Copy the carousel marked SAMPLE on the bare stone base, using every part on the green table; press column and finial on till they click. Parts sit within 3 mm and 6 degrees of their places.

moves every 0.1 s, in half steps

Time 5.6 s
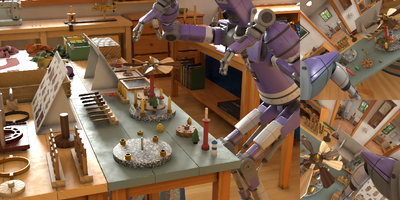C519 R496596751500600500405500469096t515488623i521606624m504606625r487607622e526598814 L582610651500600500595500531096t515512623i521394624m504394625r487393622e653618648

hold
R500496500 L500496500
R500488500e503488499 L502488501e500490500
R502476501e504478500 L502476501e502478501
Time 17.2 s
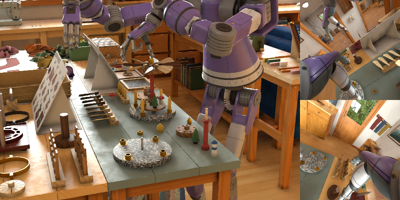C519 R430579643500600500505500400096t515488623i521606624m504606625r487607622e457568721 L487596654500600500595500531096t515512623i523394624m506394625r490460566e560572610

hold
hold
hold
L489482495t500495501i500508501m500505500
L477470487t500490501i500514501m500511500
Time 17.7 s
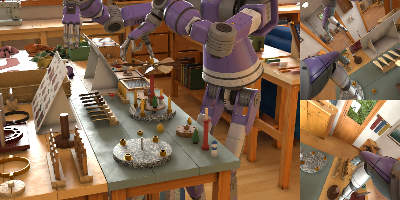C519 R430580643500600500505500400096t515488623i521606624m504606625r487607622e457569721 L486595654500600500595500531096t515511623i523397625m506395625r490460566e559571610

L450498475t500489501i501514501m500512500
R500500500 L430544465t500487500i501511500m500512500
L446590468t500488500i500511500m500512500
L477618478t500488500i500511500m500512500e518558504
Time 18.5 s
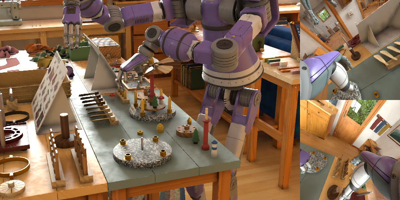C519 R430579643500600500505500400096t515488623i521606624m504606625r487607622e457568721 L480628648500600500595500531049t515486624i524423626m506421625r490460566e565588612

L544624518t500495499i500504499m500503499r500500499e545564512
L530626512t500499500i500500499m500501500r500501500e535560519
L515618507t500499500i500499500r500501500e525552523
L508606502r500500501e518544524
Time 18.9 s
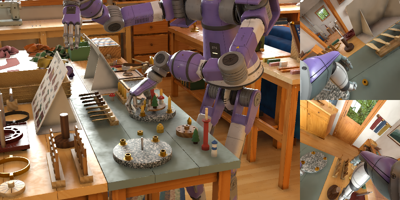C519 R430580643500600500505500400096t515488623i521606624m504606625r487607622e457568721 L487653651500600500595500531044t515483624i524424625m506424625r490460566e573600615

L504580502r500499500e510532520
L502560501
L500542500
L500534500
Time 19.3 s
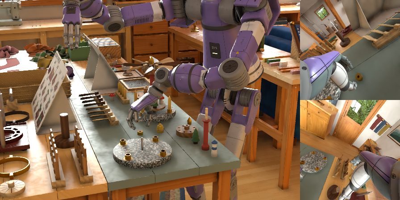C519 R430579643500600500505500400096t515488623i521606624m504606625r487607622e457568721 L488668651500600500595500531044t515482624i524424625m506424625r490459566e575606619

L500520500
hold
hold
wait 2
L498508510
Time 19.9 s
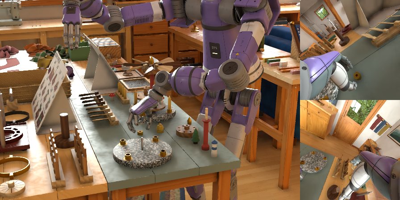C519 R430579643500600500505500400096t515488623i521606624m504606625r487607622e457568721 L488670651500600500595500531044t515482624i524424625m506424625r490459566e575607620

L495516520
L498522519
L498522510
L501516503
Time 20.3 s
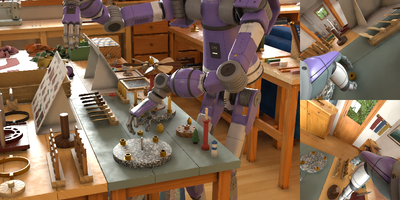C519 R430580643500600500505500400096t515488623i521606624m504606625r487607622e457568721 L487674654500600500595500531044t515482624i524424625m506424625r490459566e574609623

hold
hold
hold
L498500499t500495500i500506500m501506500
Lt500489500i500511500m501511500
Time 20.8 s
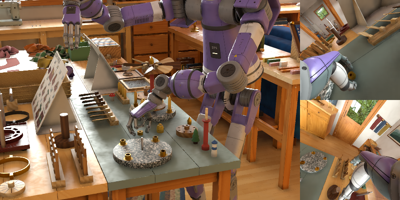C519 R430580643500600500505500400096t515488623i521606624m504606625r487607622e457568721 L487675654500600500595500531038t515480624i524427625m506427625r490459566e574610623

Lt500489500i500512500m500512500
Lt500490500i500512500m500512500
Lt500490500i500506500m500506500
Lt500494500i500506500
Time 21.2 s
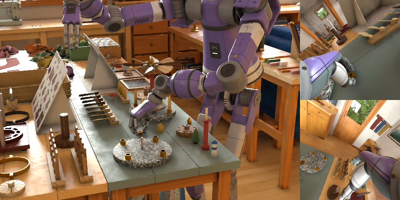C519 R430579643500600500505500400096t515488623i521606624m504606625r487607622e457568721 L487675654500600500595500531017t515470625i524438626m507437626r490459566e574610623

Lt500498499i499502499m500502499
Lt500494497i499504498m499505497r500500498
L500498500t501490496i499505498m499507497r500500497
L500484500m500506498r500500497
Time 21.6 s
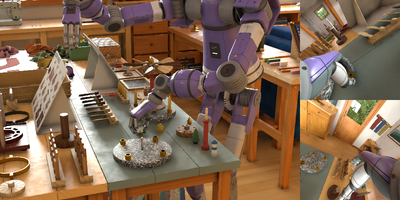C519 R430580643500600500505500400096t515488623i521606624m504606625r487607622e457568721 L487674654500600500595500531016t515470624i524439625m506438625r490459564e574610623

L500466496t501488497i499505499m500506498r500500497
L503452479500502500500t501489497r500500497e503472470
L505440456500506500500i499506498r500500497e510458454
L506434426500512500500e523444440
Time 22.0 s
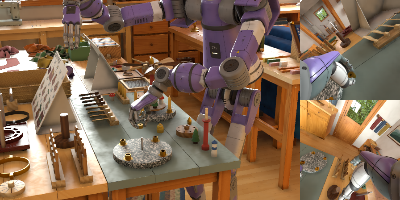C519 R430579643500600500505500400096t515488623i521606624m504606625r487607622e457568721 L488664648500600500596500528016t515470624i524439625m506438625r490459560e575604618

L508428402500518500500r500499497
L506426392501522498500
L502430391501524498500
L503448384500522500500r500499498
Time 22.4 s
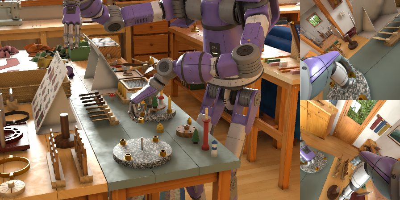C519 R430579643500600500505500400096t515488623i521606624m504606625r487607622e457568721 L489649626500600500599500512016t515470624i524440625m506438625r490458558e582590605

L506474382502518501500
L508506398502512501500
L507530424
L506540459e499506502
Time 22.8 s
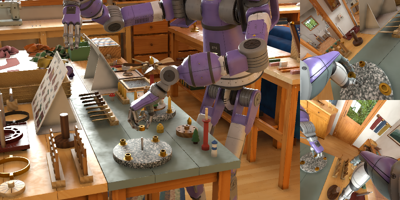C519 R430580643500600500505500400096t515488623i521606624m504606625r487607622e457568721 L491651606500600501600500505016t515470624i524440625m506438625r490457556e587584601

L502536486
L498522499
hold
hold
hold
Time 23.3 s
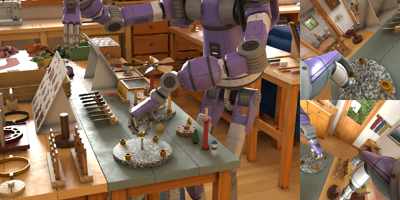C519 R430579643500600500505500400096t515488623i521606624m504606625r487607622e457568721 L490655606500600500600500505016t515470624i524440625m506438625r490457556e586585601

hold
L502500501
L502504501497500501500
L502506501497500503500
L502506501
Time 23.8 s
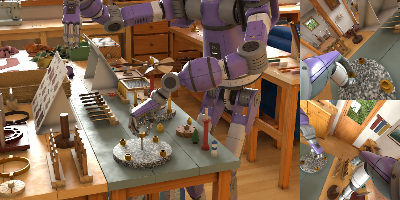C519 R430580643500600500505500400096t515488623i521606624m504606625r487607622e457568721 L491656606499600499600501505016t515470624i524440625m506438625r490457556e587586602

L500504500
L500506500
L499506502
L500506500
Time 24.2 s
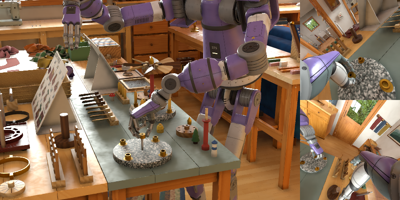C519 R430580643500600500505500400096t515488623i521606624m504606625r487607622e457568721 L491657606498600499600502505016t515470624i524440625m506438625r490457556e587587602

L500506500
L500510500
L500512500
L500512500
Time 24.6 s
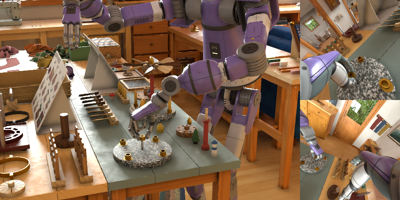C519 R430580643500600500505500400096t515488623i521606624m504606625r487607622e457568721 L491659606498600499600502505016t515470624i524440625m506438625r490457556e586588602

L500510500
L500510500
L500512500
L500512500
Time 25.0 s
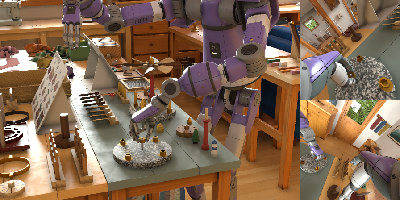C519 R430580643500600500505500400096t515488623i521606624m504606625r487607622e457568721 L491662606498600499600502505016t515470624i524440625m506438625r490457556e586589603

L500512500
L500510500
L500510500
L500512500
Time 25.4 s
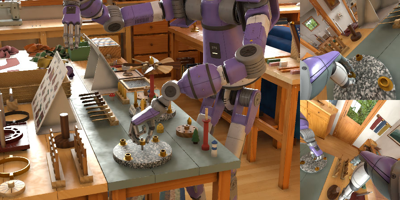C519 R430579643500600500505500400096t515488623i521606624m504606625r487607622e457568721 L491664606498600499600502505016t515470624i524440625m506438625r490457556e585590604

L500512500
L500512500
L500510500
L500512500
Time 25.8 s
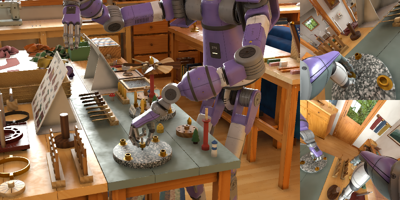C519 R430580643500600500505500400096t515488623i521606624m504606625r487607622e457568721 L491666606498600499600502505016t515470624i524440625m506438625r490457556e585591605

L500510500
L500510500
L500510500
L500512500
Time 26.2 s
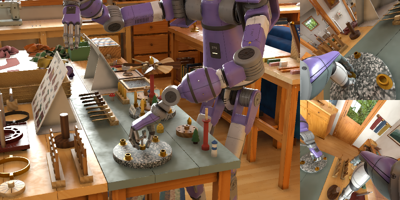C519 R430580643500600500505500400096t515488623i521606624m504606625r487607622e457568721 L491669606498600499600502505016t515470624i524440625m506438625r490457556e584592605

L500510500
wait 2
Lt501492498i499504499m500505498
Lt500497500i500501500m500502500
Lt500501500i500499500m500499500
Lt500501500i500499500m500499500
Lt500502500i500498500m500498500
Lt500502500i500497500m500498500
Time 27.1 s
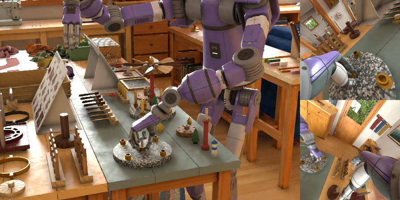C519 R430580643500600500505500400096t515488623i521606624m504606625r487607622e457568721 L491670606498600499600502505020t515472624i524438625m506436626r490457556e584593606

Lt500506500i500493500m500493500r500501501
Lt500513500i500488500m500488500r500501505
Lt500515500i500489500r500501505
Lt500513500r500501506
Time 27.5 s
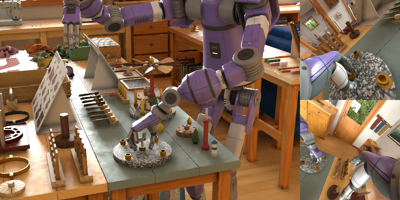C519 R430580643500600500505500400096t515488623i521606624m504606625r487607622e457568721 L491670606498600499600502505045t515485624i524425625m506425626r490459561e584593606

Li499497500r500501505
Lt500499500r500501504
Lt500494500
Lr500500501
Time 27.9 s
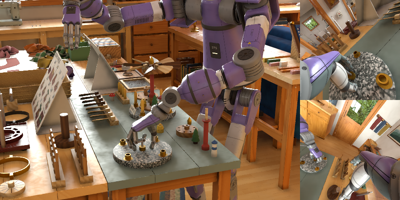C519 R430580643500600500505500400096t515488623i521606624m504606625r487607622e457568721 L491670606498600499600502505046t515485624i523424625m506424626r490460565e584593606

Lt500496500
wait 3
Ri501500500r500492501 Lt500499500
Ri502500500m501500500r500462496 Lt500498500
Ri502500500m502500500r502437471
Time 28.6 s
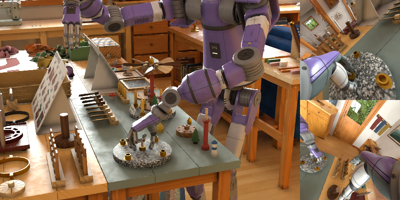C519 R430580643500600500505500400096t515488623i522605624m504606625r487593623e457568721 L491670606498600499600502505044t515483624i523424625m506424626r490460566e584593606

Rr502447450
Rr503473454
Rr501496473
hold
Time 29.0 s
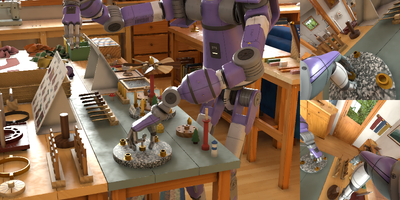C519 R430580643500600500505500400096t515488623i523606624m506606625r490539570e457568721 L491669606498600499600502505043t515482624i523424625m506424626r490460566e584593606

Rr500501496
L500494500
L500482500
L500470500t500501500
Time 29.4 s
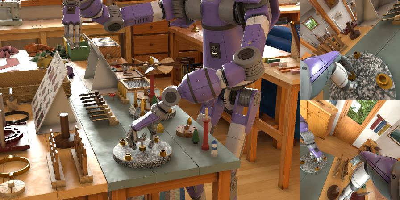C519 R430580643500600500505500400096t515488623i523606624m506606625r490540566e457568721 L491668606498600499600502505043t515482624i523424625m506424626r490460566e585592605

L500464500e506478487
L500460500
L500458500
L503454499
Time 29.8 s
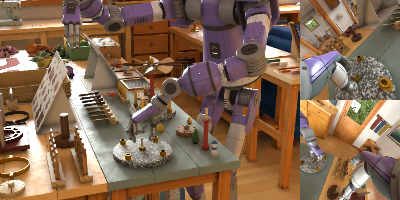C519 R430580643500600500505500400096t515488623i523606624m506606625r490540566e457568721 L491660606498600499600502505044t515483624i523424625m506424626r490460566e586588603

L507444499
L523432498
L545418492
L569408488501500498500e573444470
